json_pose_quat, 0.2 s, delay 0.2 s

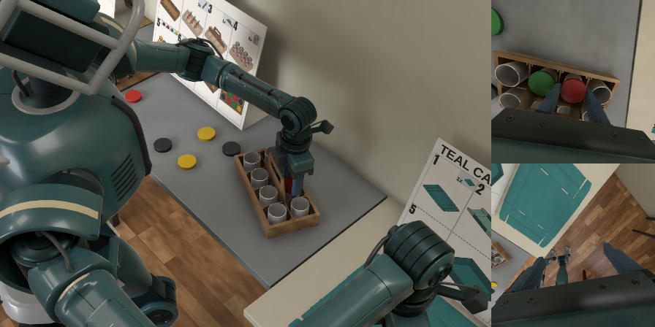R 500 -344 343, 0 0 -100, 0 -100 0, 110. L 455 198 70, 0 0 -100, 25 -97 0, 46. Base. Camera 269 -727 1124, 6 68 -73, 100 -8 1
{"right": {"position": [0.500, -0.344, 0.343], "rotation": [0.000, -1.000, 0.001, 0.000], "gripper": 0.110}, "left": {"position": [0.455, 0.198, 0.070], "rotation": [0.001, 0.992, 0.128, 0.000], "gripper": 0.046}, "base": [0.000, 0.000, 0.000]}

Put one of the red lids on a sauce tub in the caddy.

{"left": {"position": [0.455, 0.198, 0.068], "gripper": 0.043}}
